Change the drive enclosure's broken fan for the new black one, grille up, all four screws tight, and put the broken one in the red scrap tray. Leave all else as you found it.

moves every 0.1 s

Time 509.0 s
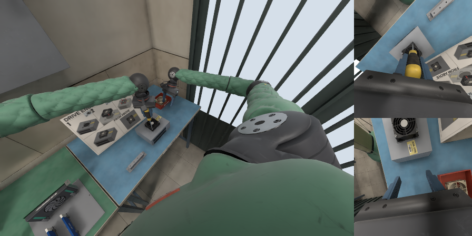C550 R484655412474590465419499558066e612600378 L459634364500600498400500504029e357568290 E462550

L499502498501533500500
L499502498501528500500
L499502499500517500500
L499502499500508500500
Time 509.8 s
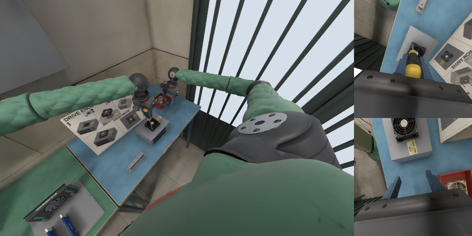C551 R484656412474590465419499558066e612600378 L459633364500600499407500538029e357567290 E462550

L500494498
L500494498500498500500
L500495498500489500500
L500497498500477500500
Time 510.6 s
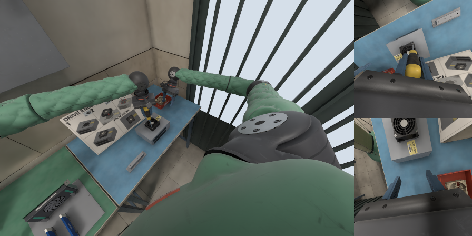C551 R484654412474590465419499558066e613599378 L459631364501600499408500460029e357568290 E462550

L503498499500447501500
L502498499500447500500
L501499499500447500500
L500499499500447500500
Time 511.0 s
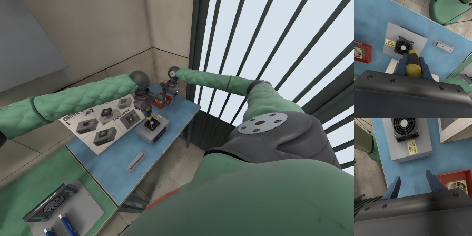C551 R484654412474590465419499558066e613599378 L460631364501600499464499407029e358573290 E462550

L500498500500447500500e505512501
L499498500500448500500
L500498500500446500500
L500500499500446500500
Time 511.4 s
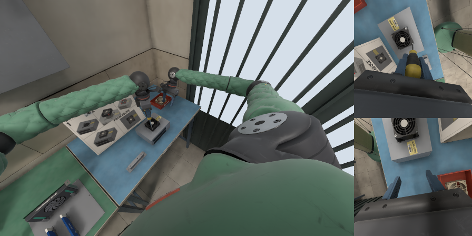C551 R484655412474590465418499558066e612600378 L461632365502600500541499409029e359579289 E462550

L499498500500447500500
L499499499500448500500e505513501
L499498499500447500500
L499498499500448500500
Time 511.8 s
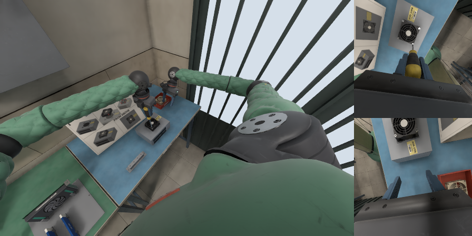C551 R484655412474590465419499558066e612600378 L460632366501600501593499464029e360584288 E462550

L499499499500448500500
L500499499500447501500
L499498498500447500500e507516500
L499498497501447500500
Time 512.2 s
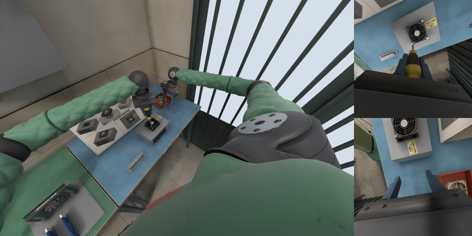C551 R484655412474590465419499558066e612600378 L459632366500600501591499541029e362592287 E462550

L499499497500447500500
L499499497500449500500e508516500
L499498498500458500500e502497502
L500498497501470500500e499488504
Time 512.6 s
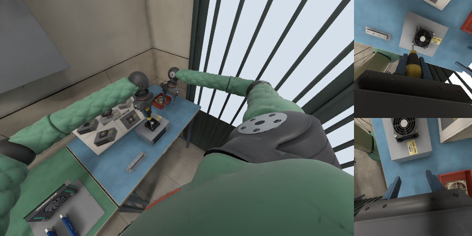C551 R484656412474590465419499558066e612600378 L459632366499600501546500589029e363597286 E462550

L500498499500484500500
L500499498500495500500
L499497499500499500500
hold
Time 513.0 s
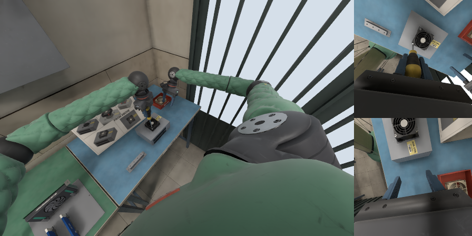C551 R484655412474590465419499558066e612600378 L459632366499600501537500593029e362594286 E462550

L500499499
L500501499
L500503498
L499505498
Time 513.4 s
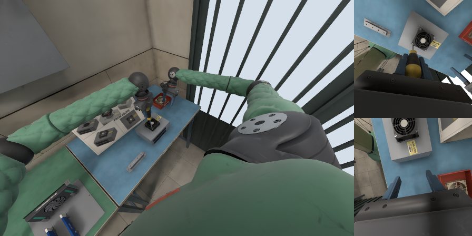C551 R484655412474590465419499558066e612600378 L459633366499600501537500593029e362595286 E462550

L500506498
L500505498
hold
hold
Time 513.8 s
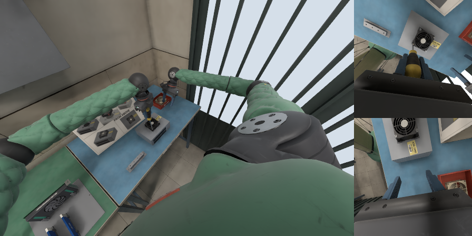C550 R484655413474590465419499558066e612600379 L458634366499600501537499593029e362596287 E462550

L500504499500501500500
L500503499500505500500
L501503499500509500500
L501503497501511500500
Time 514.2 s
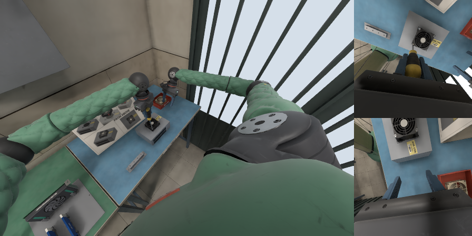C550 R484656413474590465419499558066e612600379 L459634366498600500545500589029e362595287 E462550

L501503497501512500500
L499503499500512499500
L499502498500512499500
L501502499500512500500
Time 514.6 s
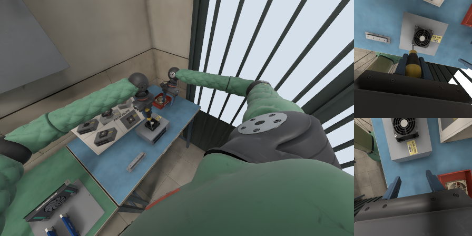C550 R484655412474590465419499558066e612600379 L459634366499600502560499580029e361593286 E462550

L500503499500512500500
L501503498500512500500
L501503497501512500500
L501503498500512500500
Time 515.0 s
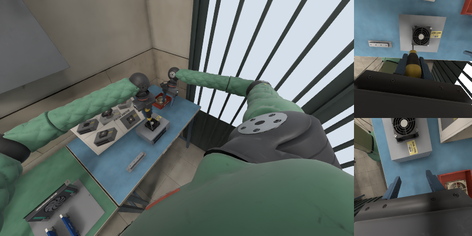C550 R484655412474590465419499558066e612600379 L459634366499600502573500568029e361592287 E462550

L499503498500512499500
L499503498500512499500
L501503498500512500500
L500503498500512500500
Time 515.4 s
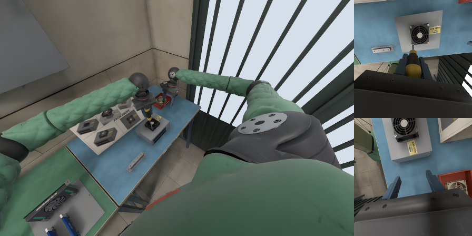C550 R484655412474590465419499558066e612600379 L459634366499600502584500554029e361591287 E462550

L501503498500512500500
L501503498500511500500
L500503498500511500500
L501503498500512500500
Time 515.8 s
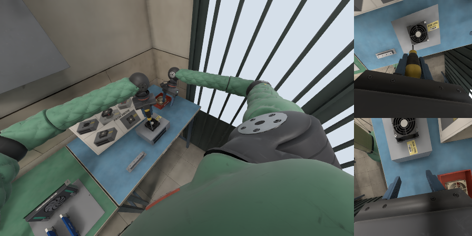C550 R484655412474590465419499558066e612600378 L459634366500600502592499539029e360589288 E462550

L501503498500512500500
L501503498500512500500
L499503498500512499500
L499503498500512499500
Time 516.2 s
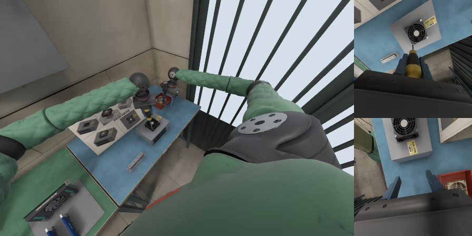C550 R484655412474590465419499558066e612600378 L459634366500600502597499523029e360588288 E462550

L501503498500512500500
L500503498500512500500
L501503498500513500500
L501503498500513500500
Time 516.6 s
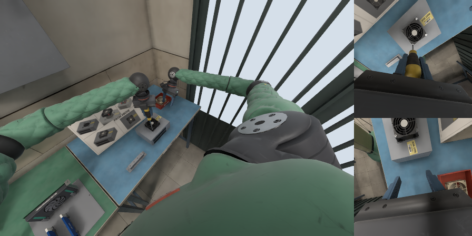C550 R484655412474590465419499558066e612600379 L460634366500600502600500505029e360587288 E462550

L500503498500512500500
L501503497500512500500
L500503497500512500500
L500503497500512500500
